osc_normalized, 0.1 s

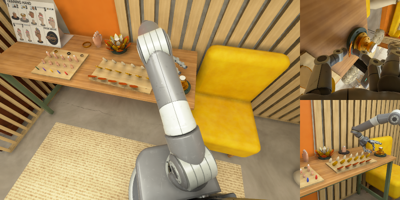R 608 -84 63, -53 -40 -74, -59 -46 67, 14, tips 0 -20 176, 30 113 166, 0 18 178, -30 112 167. Base. Head -10 56. Camera 10 144 681, 55 -10 -83, -17 -98 0

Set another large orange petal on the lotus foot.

[0.019, 0.016, 0.025, 0.000, 0.000, 0.000, 0.80, 0.000, 0.000, 0.000, 0.000, 0.006, -0.008, 0.000, 0.000, 0.000, 0.000, 0.016, -0.015, 0.000, 0.000, 0.000, 0.000, 0.000]
